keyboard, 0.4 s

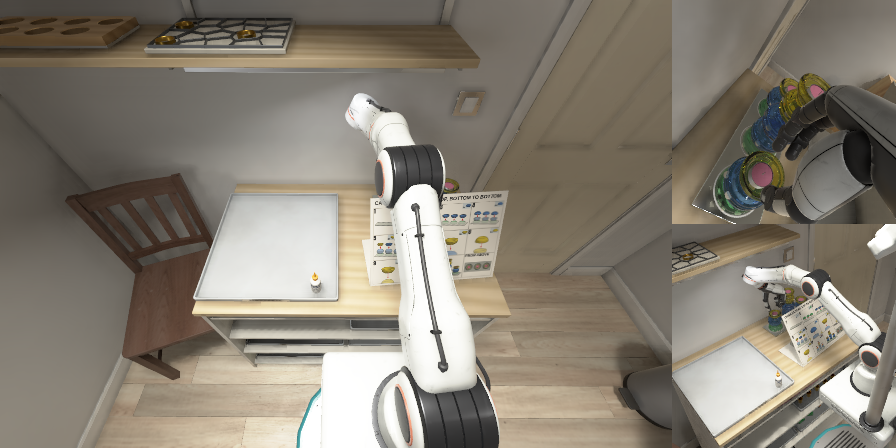R 212 656 768, 0 100 0, 100 0 -1, 46, tips 21 32 177, 34 100 178, 9 100 178, -14 57 94, -30 55 84. Base. Head 0 50. Camera 828, 0 77 64, 100 0 0

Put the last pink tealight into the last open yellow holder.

> a24 r2 s4 middle 0 -2 0
